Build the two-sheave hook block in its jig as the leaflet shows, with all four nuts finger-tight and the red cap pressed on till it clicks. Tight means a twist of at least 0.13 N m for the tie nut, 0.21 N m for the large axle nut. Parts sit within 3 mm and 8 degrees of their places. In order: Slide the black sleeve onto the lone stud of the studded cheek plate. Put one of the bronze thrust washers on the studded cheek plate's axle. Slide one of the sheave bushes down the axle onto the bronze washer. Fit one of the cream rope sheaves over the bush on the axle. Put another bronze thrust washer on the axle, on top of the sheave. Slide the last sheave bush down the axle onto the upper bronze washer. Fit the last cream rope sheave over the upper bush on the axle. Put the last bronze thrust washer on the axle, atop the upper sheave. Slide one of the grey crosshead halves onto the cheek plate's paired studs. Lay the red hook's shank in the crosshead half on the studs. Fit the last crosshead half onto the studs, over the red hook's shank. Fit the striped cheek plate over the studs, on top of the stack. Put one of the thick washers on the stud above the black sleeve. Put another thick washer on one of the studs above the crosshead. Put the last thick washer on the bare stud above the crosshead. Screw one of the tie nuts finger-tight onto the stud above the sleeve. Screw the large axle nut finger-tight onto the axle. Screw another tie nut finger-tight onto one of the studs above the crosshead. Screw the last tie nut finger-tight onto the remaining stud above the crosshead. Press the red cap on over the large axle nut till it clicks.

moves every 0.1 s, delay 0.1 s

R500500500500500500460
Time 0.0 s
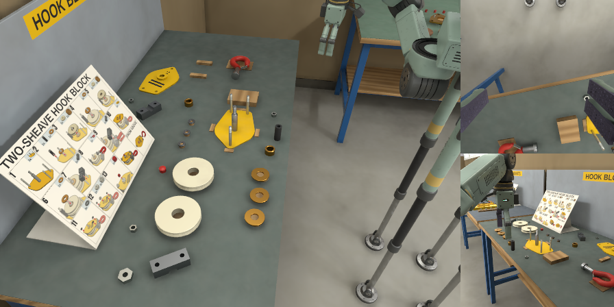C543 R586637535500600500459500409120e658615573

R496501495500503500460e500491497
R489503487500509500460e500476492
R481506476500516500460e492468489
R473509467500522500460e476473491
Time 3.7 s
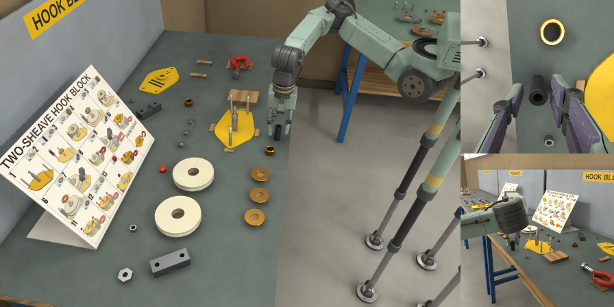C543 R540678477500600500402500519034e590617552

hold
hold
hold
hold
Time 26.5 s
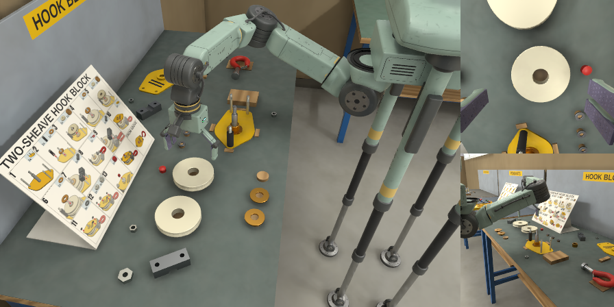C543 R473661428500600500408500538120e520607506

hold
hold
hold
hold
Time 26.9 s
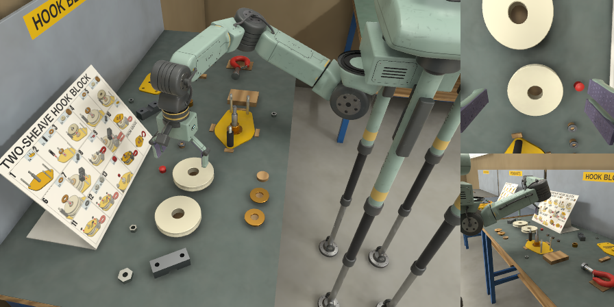C543 R469661423500600500407500537120e514607502

hold
hold
hold
hold
R500510500
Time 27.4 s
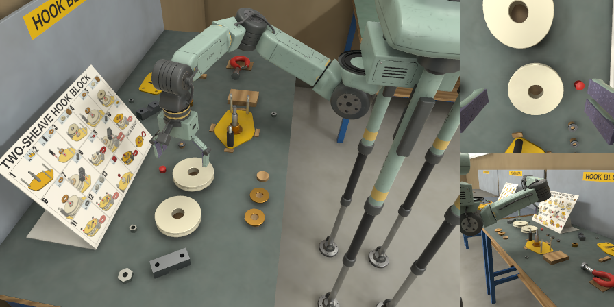C543 R469661423500600500407500537120e514607502

R501522500
R501532501
R501536501
R501532501
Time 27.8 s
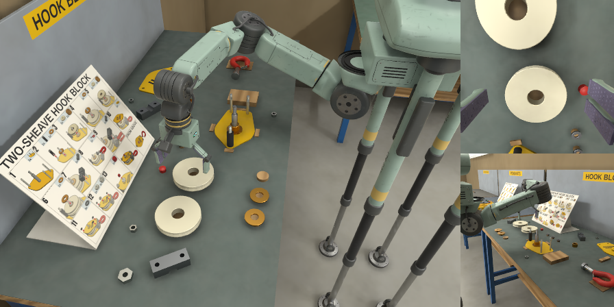C543 R470669423500600500407500537120e513611503

R500521500500500500500
R500511500
hold
hold
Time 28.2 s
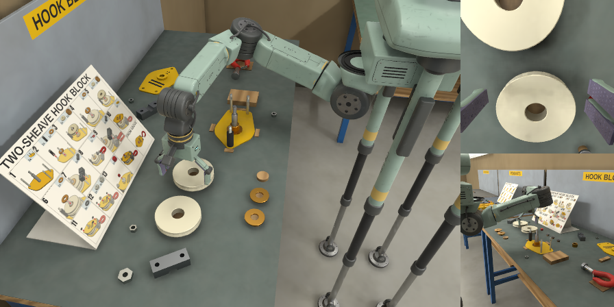C543 R470679423500600500407500537120e511615504

hold
R500507501
R500515502
R502517504
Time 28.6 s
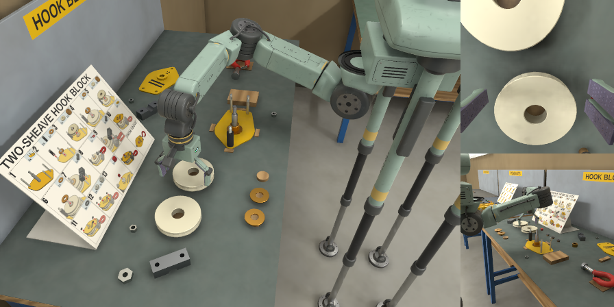C543 R470681424500600500407500537120e511616504

R504513506
R505508509
R505504510
R505501511
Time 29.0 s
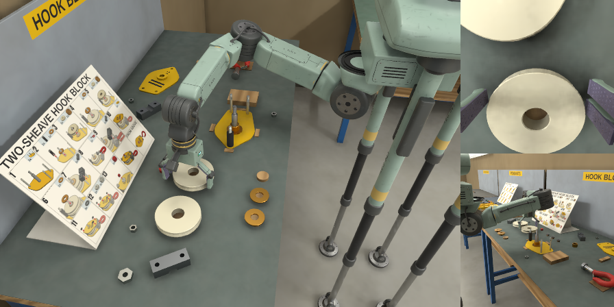C543 R471686427500600500407500537120e512618507

R505500510
R505500510
R504500509
R502500505
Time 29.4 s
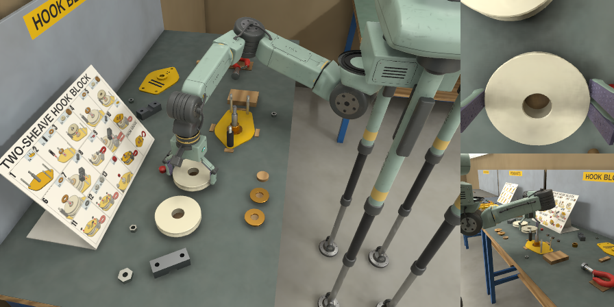C543 R473686431500600500407500537120e514618511

hold
R500500500
R500500500500500500484
hold
hold
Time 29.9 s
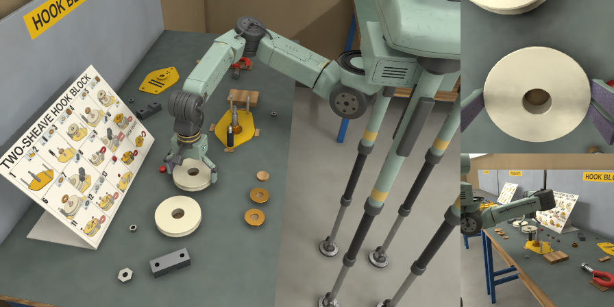C543 R474686432500600500407500537119e515618512

hold
hold
hold
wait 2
R502488504
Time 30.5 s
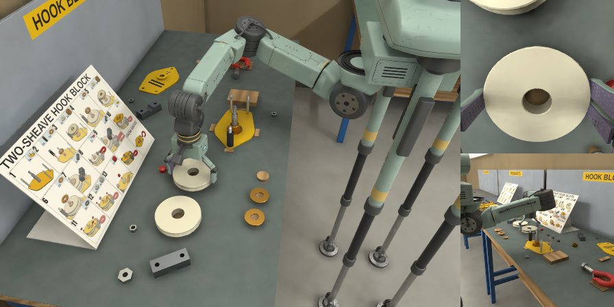C543 R474686432500600500407500537117e515617512

R505476510
R513468523
R520469535
R523471542
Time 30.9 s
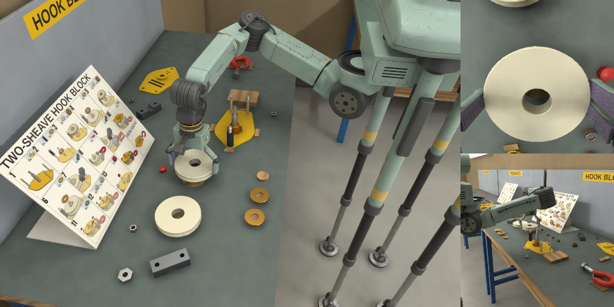C543 R476678437500600500407500537117e519613517

R524472544
R525472544
R525472544
R525472544
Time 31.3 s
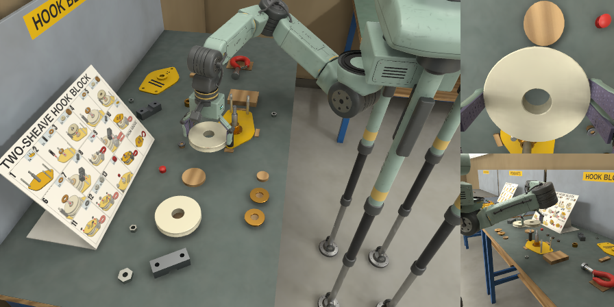C543 R486666455499600499407499537117e535608532

R525472544
R525473544
R524476543
R521490539
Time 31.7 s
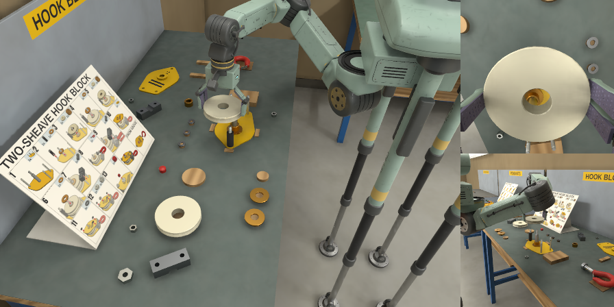C543 R497654473499600499407499537117e554606543

R518506532
R511521521
R505529509
R501533502
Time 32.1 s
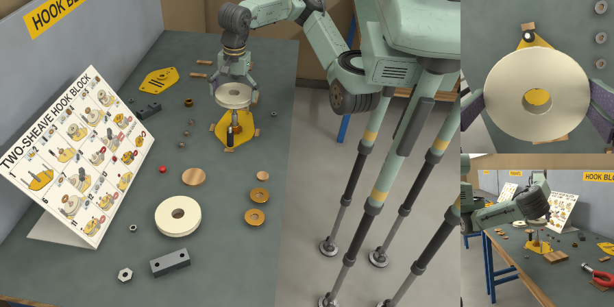C543 R504655487500600499407500537117e567611550

R500532500
R500531500
R500530500
R500527499
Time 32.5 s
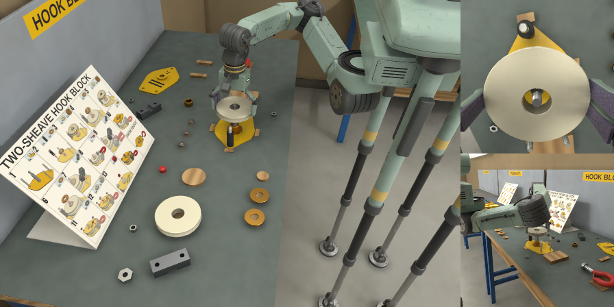C543 R505669487500600500407500537117e567617552

R500522500
R501512500
hold
R500499500
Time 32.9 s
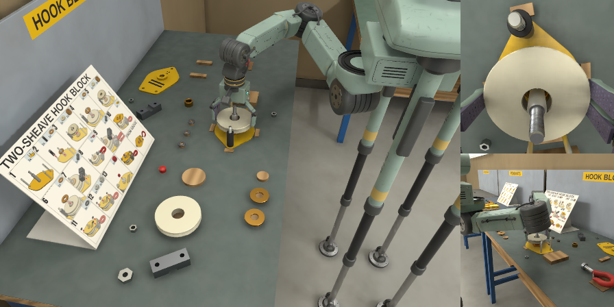C543 R505679487500600500407500537117e566622553

hold
hold
R500501500
R500504500
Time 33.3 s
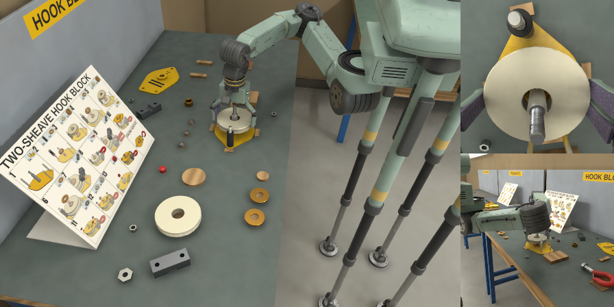C543 R505679487500600500407500537117e566622553

R500505500
R500505500500500501500
R500505500
R500507500
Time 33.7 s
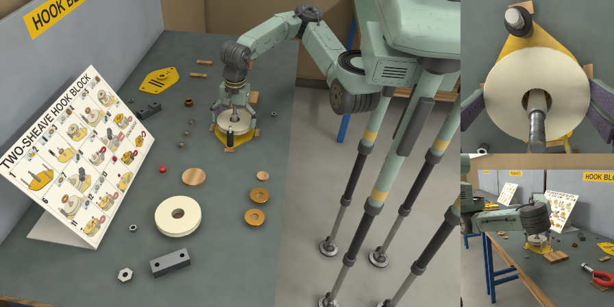C543 R505681487499600500407499537117e567623554

R500499500
hold
hold
hold
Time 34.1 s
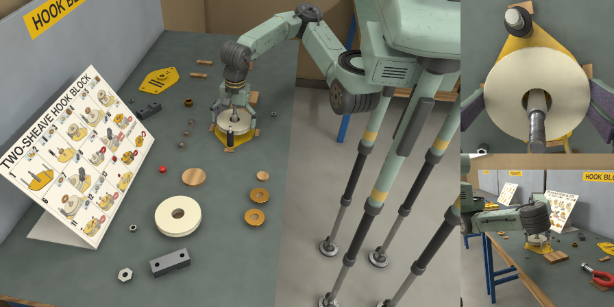C543 R505681487499600500407499537117e567623554

hold
hold
R500495500
R500492500
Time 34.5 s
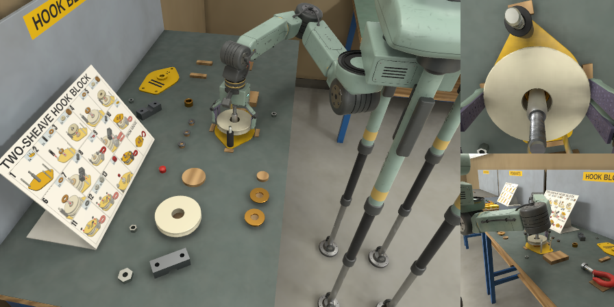C543 R505681487499600500407499537117e567623554

hold
hold
hold
R500500500
R500502500
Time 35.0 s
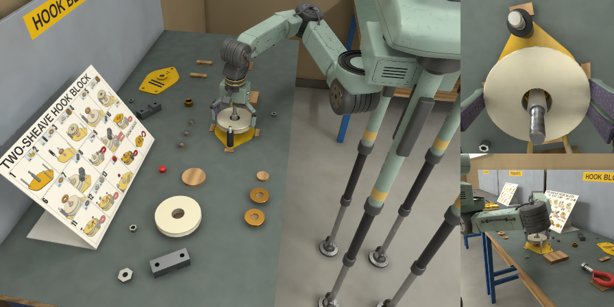C543 R505679487499600500407499537117e567622553

R500505500
R500506500
R500505500
R501505500
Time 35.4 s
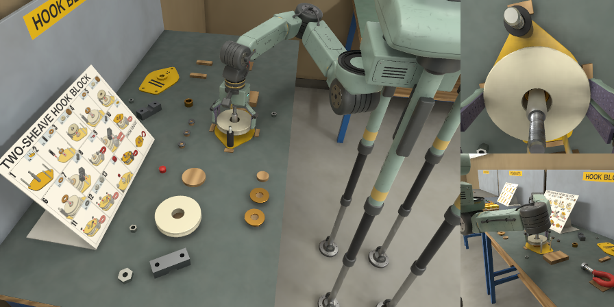C543 R505681487499600500407499537117e567623554

R501505500
R500505500
R500505501
R500505500
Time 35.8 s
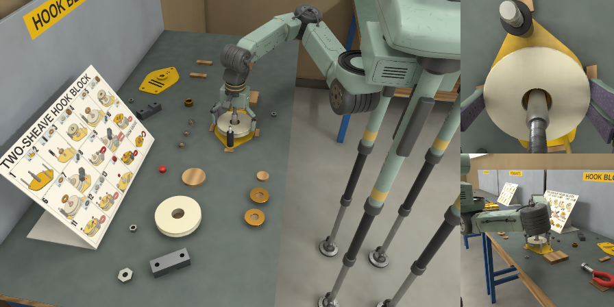C543 R505684487499600500407499537117e567624554

R500505500
R500503500
R500501500500500500514
hold
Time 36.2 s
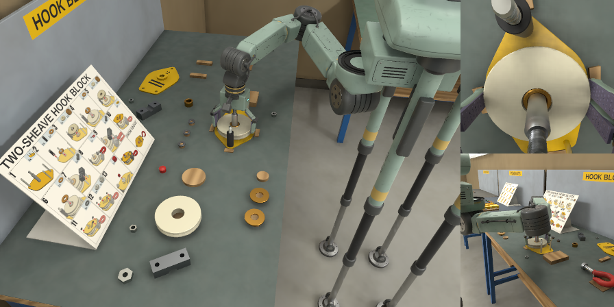C543 R505686487499600500407499537117e566625554

hold
hold
R500488500
R500475500
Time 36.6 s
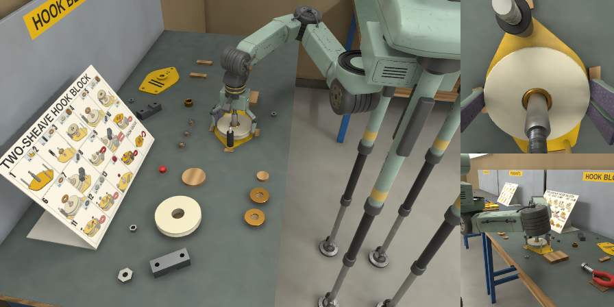C543 R505685487499600500407499537120e566625554

R500461500
R501454499
R502453492
R504461482500499500460
